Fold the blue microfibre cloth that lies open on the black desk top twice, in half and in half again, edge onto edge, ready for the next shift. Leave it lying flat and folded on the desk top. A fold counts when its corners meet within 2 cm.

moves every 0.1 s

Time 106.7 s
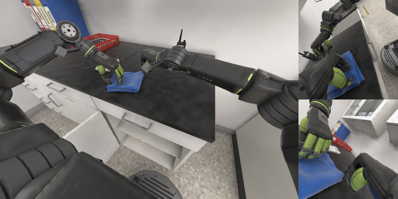C545 R491564370470585544452447570000t521544580i517548624m506543575r490540566l478539560e578541285 L458570349505600499400505504025t515473624i521433625m504433625r487433622l472431609e385545300

L500499495
L500499494
hold
hold
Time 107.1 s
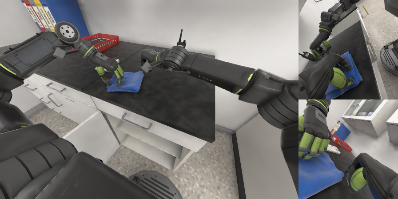C545 R491564370470585544452447570000t521544580i517548624m506543575r490540566l478539560e578541285 L458570348505600500400505504025t515473624i521433625m504433625r487433622l472431609e385546299

hold
L501494500t500497500i500501500r500505500l500505500
L500489502500500501500t501492498i500504499m500502499
L499484509t501488497i500506499m500503499
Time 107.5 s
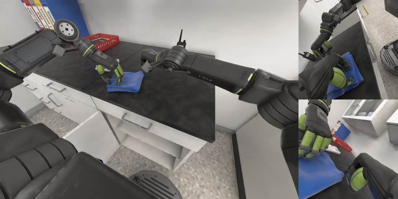C545 R491564370470585544452447570000t521544580i517548624m506543575r490540566l478539560e578541285 L458569348505600499400505504023t515471624i521434625m504433625r487435622l472433609e385545300

L499483517501500502500r500502500l500502500
L498487523t500496499
L498492527500500502500t499510503i500496501m500499501r500496500l500496500
L498496528500500502500
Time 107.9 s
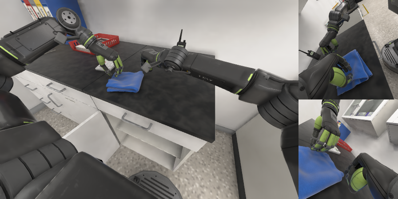C545 R491564370470585544452447570000t521544580i517548624m506543575r490540566l478539560e578541285 L456563358502600500400502504011t516464622i521438624m504436624r487438622l472436609e390536305

L499499528500500502500
L499504527501500502500e516492515
L499507524501500502500
L499507517
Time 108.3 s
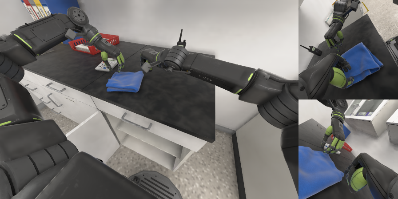C545 R491563370470585543451447569000t521544580i517548624m506543575r490540566l478539560e579540286 L456564370499600500400499503022t515472625i521435625m504435625r487434622l472432609e398531310

L499505510501500501500
L500502504
L500500501
hold
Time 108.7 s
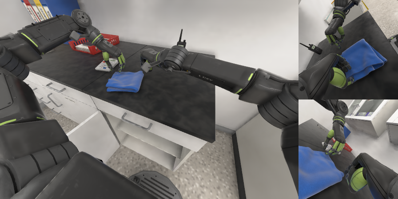C545 R491563370470585543451447569000t521544580i517548624m506543575r490540566l478539560e579540286 L456566373498600500400498503022t515472625i521435625m504435625r487434622l472432609e400530312

hold
L500503500
L499507501
L499509502
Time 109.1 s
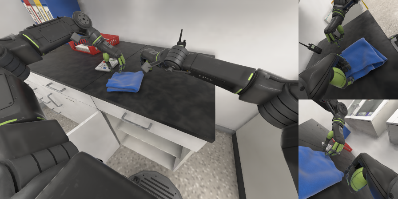C545 R491563370470585543451447569000t521544580i517548624m506543575r490540566l478539560e579540286 L455568374498600500400498503022t515472625i521435625m504435625r487434622l472432609e400531312

L500507501
L501505499
L501502498
L501500499
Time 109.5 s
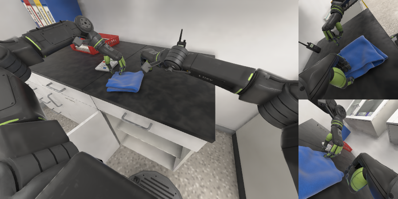C545 R491563370470585543451447569000t521544580i517548624m506543575r490540566l478539560e579540286 L455570374498600500400498503022t515472625i521435625m504435625r487434622l472432609e400532312

hold
Lt500495499i500501500r500506500l500506500
Lt501488497i500504499m500502499
Lt501483495i499508498m500504499
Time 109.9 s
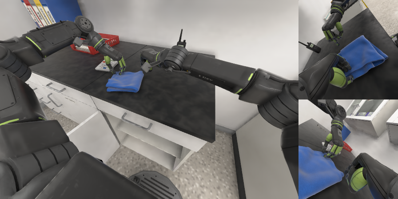C545 R491563370470585543451447569000t521544580i517548624m506543575r490540566l478539560e579540286 L455571375498600500400498503013t516464623i521437625m504436624r487439622l472437609e400532312

Lt501485495
Lt502484494i499509497m500505499r500501500l500501500
Lt502487494i500508497m500505498r500502500l500502500
Lt501489495i500508497m500505498
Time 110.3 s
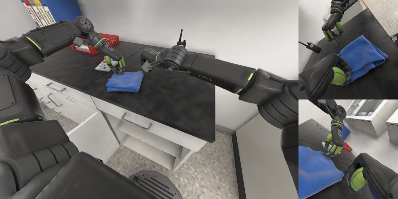C545 R491563370470585543451447569000t521544580i517548624m506543575r490540566l478539560e579540286 L455571375498600500400498503000t516451618i521443623m504442623r487441622l472439609e400532312

Lt501490496i500509497m500504499r500502500l500502500
hold
Lt502491496i500510497m500503500r500502500l500502500
Lt499511506i500500502m500500503r500505500l501505500
Lt499510506m500501502r500505500l501506500
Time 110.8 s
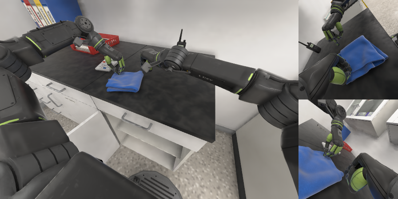C545 R491563370470585543451447569000t521544580i517548624m506543575r490540566l478539560e579540286 L455571375498600500400498503000t516451620i521442625m504444624r487444622l472442609e400532312

Lt499507505i500502501m500502502r500505500l500506500
Lt500500502i500505500m500504500r500505500l500506500
Lt500496500i500506500m500505500r500505500
Lt500495500i500506500m500506500r500504500
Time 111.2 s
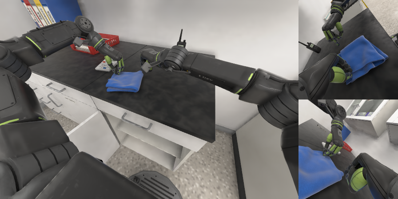C545 R491563370470585543451447569000t521544580i517548624m506543575r490540566l478539560e579540286 L455571375498600500400498503000t515457625i521446626m504448625r487451622l472450610e400532312

Li500506499m500505500
Lt501494498m500502499
Lt502481493i499512495m500507497
Lt504471487i498517492m501509495
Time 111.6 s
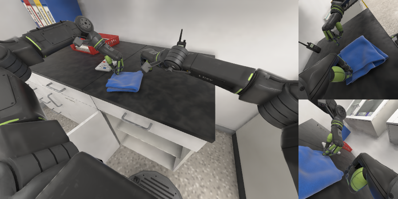C545 R491563370470585543451447569000t521544580i517548624m506543575r490540566l478539560e579540286 L455571375498600500400498503000t514456625i522448626m504450626r487453622l472451610e400532312

Lt504468486i497519492m501510495
hold
hold
L500497498t505472486m501510495
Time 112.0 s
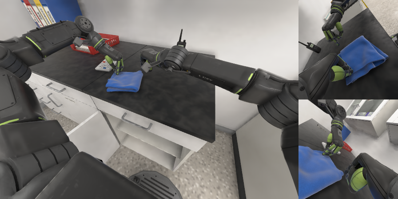C545 R491563370470585543451447569000t521544580i517548624m506543575r490540566l478539560e579540286 L455571374498600500400498503000t513452624i523450626m503451626r487453622l472451610e400532312

L500496498t505472486
L500496499
L501496499i496518492
Ll500501500
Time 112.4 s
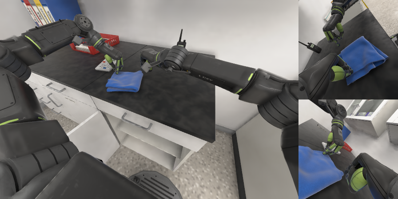C545 R491563370470585543451447569000t521544580i517548624m506543575r490540566l478539560e579540286 L455569374498600500400498503000t513450624i523450625m502452626r487453622l472451610e400531312

hold
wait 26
L500496499t505478489i497514493m503507496r500499500l500498500
L500494499t503490495i498508496m502504497r500497500l500496500
L501493498500500498500t503510500i500491500m501490499r499483502l498485501
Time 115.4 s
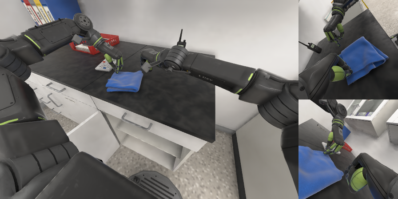C545 R491563370470585543451447569000t521544580i517548624m506543575r490540566l478539560e579540286 L455568375498600500400498503000t512450623i521450625m503450626r487452622l472450609e401531312

L502493498500500495500t503509501i500497500m501496499r500494500l500495500
L505495498500500494500t502521502i500488500m500486501r501487499l500488500
L508497498500500495500t501512502i500496500m500495501r501498499l501497499
L507498498t500516501i500487500m500488500r500489499l501490499
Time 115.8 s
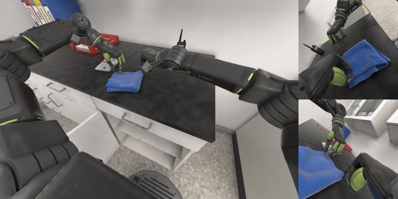C545 R491563370470585543451447569000t521544580i517548624m506543575r490540566l478539560e579540286 L457567374506600500400506503012t515466624i522440625m503439626r488438622l472437610e400532312

L504500499500500499500t500504500i499496500m501497499r500497500l501496499
L502501498t500510500i499490500m501490500r500490500l501490500
L500501498m500493500l500492500
L498501499
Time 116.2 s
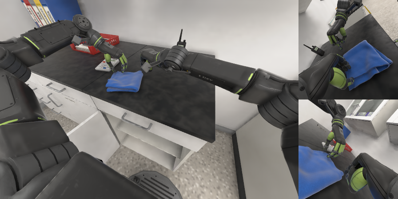C545 R491563370470585543451447569000t521544580i517548624m506543575r490540566l478539560e579540286 L458567374507600500400507503031t515476625i521430626m504430625r488429622l473428609e400532312

L498502499
L499504499
L500505499
L500504498
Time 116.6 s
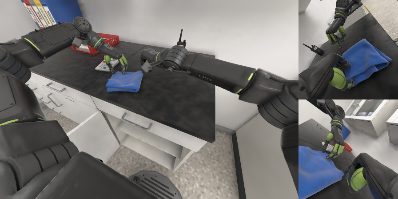C545 R491563370470585543451447569000t521544580i517548624m506543575r490540566l478539560e579540286 L458569374507600500400507503035t515478625i521428626m504428625r488427622l472425609e399533312

L500502498t500498500i500501500r500503500l500503500
L501500499t501493499i500503500m500501500r500507500l500507500
L503499499t501488497i500506498m500503499l500506500
L504499499t502480494i500511497m500506498l500504500
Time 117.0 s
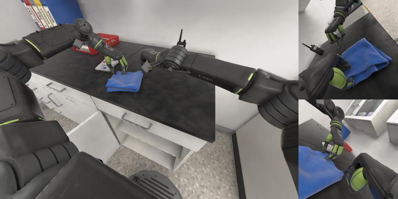C545 R491563370470585543451447569000t521544580i517548624m506543575r490540566l478539560e579540286 L458570374507600500400507503027t515472624i521431625m504429625r488433622l472431609e399533312

L504499498t502476492i500514497m500508498r500502500l500502500
L504498498t502481493i500510497
L504498498i500507498m500505499r500503500l500503500
Lt501491497i500508498m500504500r500504500l500504500
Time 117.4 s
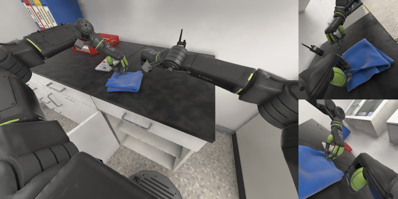C545 R491563370470585543451447569000t521544580i517548624m506543575r490540566l478539560e579540286 L459570374507600500400507503001t517454618i521440623m504436623r488435622l472433609e400533312

Lt501494499i500507499
Lt500496499r500503500l500503500
Lt500499501i499506499r500503500l500503500
Lt499502502i499505499m500500501r500503500l500503500
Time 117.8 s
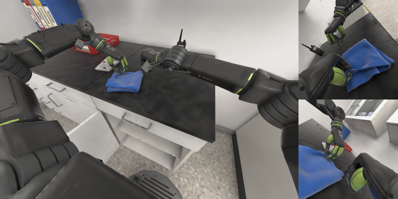C545 R491563370470585543451447569000t521544580i517548624m506543575r490540566l478539560e579540286 L460570374507600500400507503000t517455620i521439625m504439623r488440622l472438609e400533312

Lt499504502i500503499
Lt499504502r500502500l500502500
Lt500501500i500503499m500501500r500502500l500502500
L502498499t500497499i500504500m500502500
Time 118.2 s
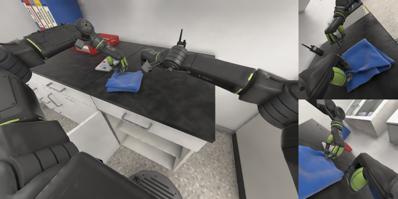C545 R491563370470585543451447569000t521544580i517548624m506543575r490540566l478539560e579540286 L460570374507600500400507503003t516459622i521442624m504440624r488443622l472441609e400533312

L503498499t501492497i499505499m500503499
L503498499t502483493i499509497m500505498
L503498498t502480491i499511496m501505498r500501500l500501500
L503498498
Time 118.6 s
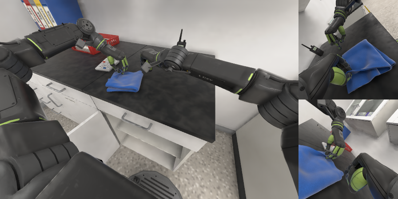C545 R491563370470585543451447569000t521544580i517548624m506543575r490540566l478539560e579540286 L461570374507600500400507503000t515457622i521443624m504443623r488444622l472442609e400533312

L502497499t503481491i500513495m500504499r500502500l500502500
L501496499t503481491
L499496499t503480491
L498496498m500504499r500501500l501501500
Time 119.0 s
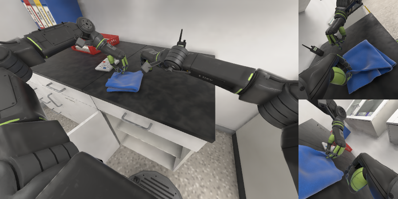C545 R491563370470585543451447569000t521544580i517548624m506543575r490540566l478539560e579540286 L461569374507600500400507503000t516456622i522442625m504445623r488446622l472444609e400532312

L496497498i498514495r500501500
L496498497l500501500
L496499497t502480490m501504498r500501500l500501500
L497499498t502479490i499515494r500501500
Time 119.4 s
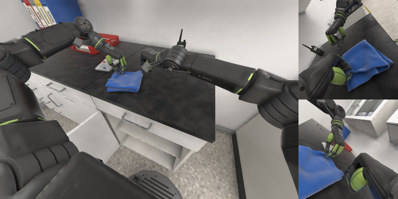C545 R491563370470585543451447569000t521544580i517548624m506543575r490540566l478539560e579540286 L459569374507600500400507503000t516456622i521442625m504445624r488447622l472445609e399533312

L498498498l500501500
L499498498
hold
hold
L499499499
